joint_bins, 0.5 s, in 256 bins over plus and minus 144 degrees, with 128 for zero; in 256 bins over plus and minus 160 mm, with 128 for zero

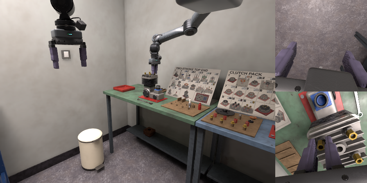R joints 53 35 -59 54 -77 -27 110, 553 -348 230, 0 0 -100, 22 98 0, 19. L joints 8 84 -22 117 -80 -11 118, 325 458 361, 0 0 -100, 0 -100 0, 94. Torso joints 698. Base. Camera -265 686 403, 68 -68 -25, -71 -70 -1

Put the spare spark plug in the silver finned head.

130 140 114 151 130 135 135 95 128 128 128 128 128 128 128 255 128 128 128 128
